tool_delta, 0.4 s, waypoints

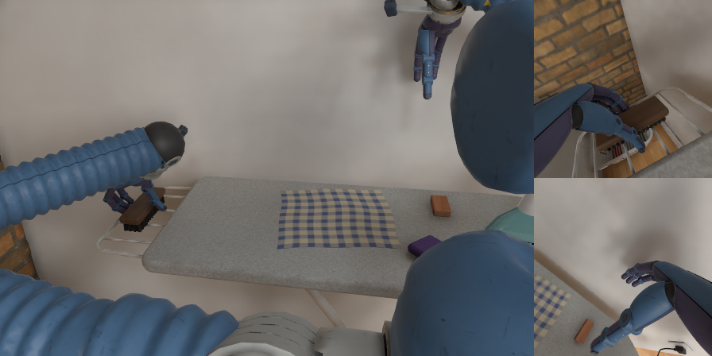R 307 258 920, 0 100 0, 20 0 98, 116, tips 15 -27 139, 23 111 142, 6 111 142, -11 111 137. L -294 514 921, 4 93 37, 98 3 -19, 65, tips 15 -1 143, 23 -81 142, 6 -81 142, -11 -82 138. Camera 1407, -2 44 90, 100 3 0

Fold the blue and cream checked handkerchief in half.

R559461612499499480500 L500500501500500500501t500501500i500500500m500500500r500500500
